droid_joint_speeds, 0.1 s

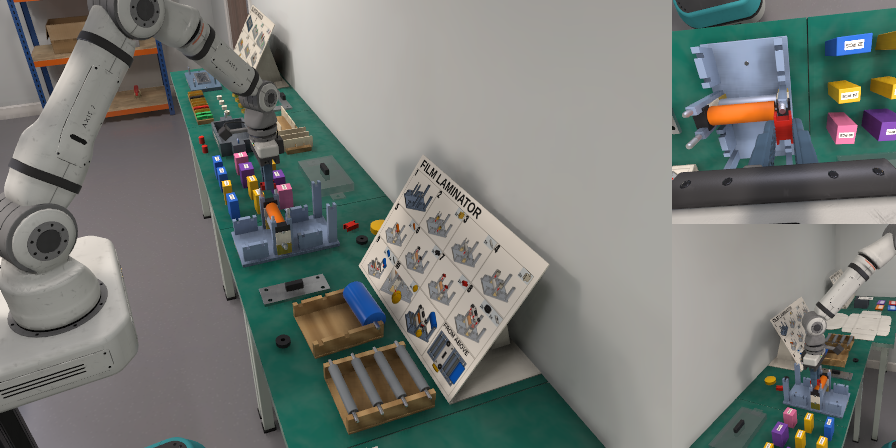R joints -29 37 99 0 44 35, 548 265 141, 0 0 -100, 11 99 0, 18. Torso joints 537. Base. Camera 205 -889 789, 35 76 -55, 90 -43 -3

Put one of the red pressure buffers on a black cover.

[0.00, 0.06, 0.03, 0.00, -0.09, 0.00, 0.91, 0.000, 0.000, 0.000, 0.00]
